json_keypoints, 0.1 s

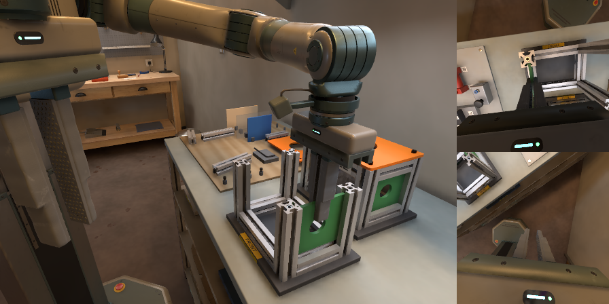R 467 -281 273, 0 0 -100, 0 -100 0, 20. L 693 -10 135, 0 0 -100, -67 75 0, 5. Base. Camera 671 -416 422, -30 86 -41, 95 32 -3
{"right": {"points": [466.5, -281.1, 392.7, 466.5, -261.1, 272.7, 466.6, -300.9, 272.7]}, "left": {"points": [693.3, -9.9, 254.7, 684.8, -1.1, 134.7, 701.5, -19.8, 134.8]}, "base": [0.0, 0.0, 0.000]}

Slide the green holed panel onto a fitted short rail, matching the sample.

{"right": {"points": [466.3, -280.9, 392.8, 466.3, -261.0, 272.8, 466.3, -300.8, 272.8]}, "left": {"points": [694.2, -9.5, 239.9, 686.9, -1.9, 120.0, 700.4, -17.0, 119.9]}}
